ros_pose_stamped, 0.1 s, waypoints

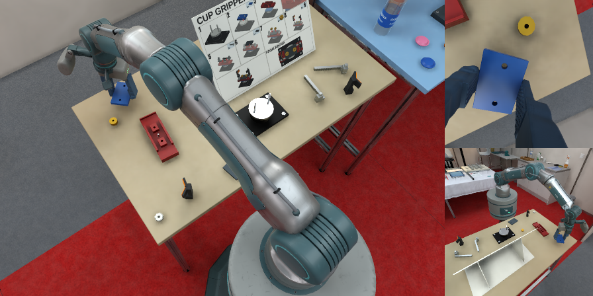R 717 304 59, 6 10 -99, 47 88 12, 55. Base. Camera -38 216 991, 42 -16 -89, -36 -93 0
pose: {position: {x: 0.7173, y: 0.3035, z: 0.0585}, orientation: {x: 0.242, y: 0.968, z: 0.059, w: 0.018}}
gripper: {position: 0.0548}
base: {forward: 0.0000, left: 0.0000, turn_left: 0.000}

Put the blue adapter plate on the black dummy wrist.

pose: {position: {x: 0.6819, y: 0.2303, z: 0.1224}, orientation: {x: 0.241, y: 0.969, z: 0.052, w: 0.015}}
gripper: {position: 0.0450}
base: {forward: 0.0005, left: 0.0005, turn_left: 0.000}
